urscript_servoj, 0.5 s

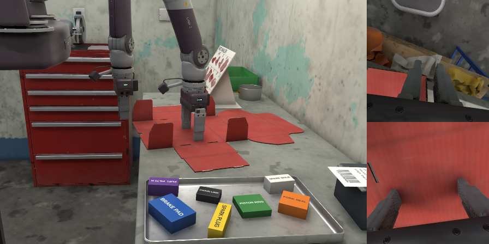R joints -19 60 27 68 0 24 18, 478 -43 15, 0 0 -100, -3 100 0, 94. L joints -18 20 73 86 73 0 -54, 297 111 31, 1 0 -100, -1 100 0, 23. Torso joints 877. Base. Camera 163 -927 358, 29 90 -32, 95 -30 3
servoj([-0.3365, 1.0544, 0.4766, 1.1822, -0.0032, 0.4238, 0.3122]) # right
rq_move(0) # right
servoj([-0.3225, 0.3573, 1.2746, 1.5036, 1.2746, -0.0045, -0.9426]) # left
rq_move(192) # left
set_torso([0.877])
set_base([0.000, 0.000, 0.0000])

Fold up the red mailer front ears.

servoj([-0.3360, 1.0706, 0.4778, 1.1721, -0.0013, 0.4143, 0.3100]) # right
servoj([-0.3219, 0.3586, 1.2697, 1.5079, 1.2738, -0.0041, -0.9424]) # left
rq_move(213) # left
